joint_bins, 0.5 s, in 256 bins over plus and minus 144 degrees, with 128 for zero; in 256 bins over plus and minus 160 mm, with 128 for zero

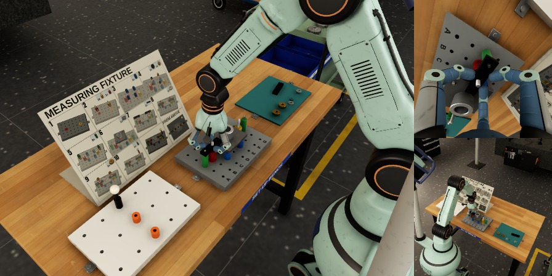R joints -6 23 114 -1 33 6, 438 51 918, 4 1 -100, 100 2 4, 25, tips 0 -23 133, 16 10 132, -16 10 132. Torso joints 281. Base. Camera 4 610 1619, 45 -57 -69, -78 -63 1

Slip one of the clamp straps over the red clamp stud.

128 128 128 128 128 128 19 128 128 128 128 128 128 128 128 128 128 128 128 128
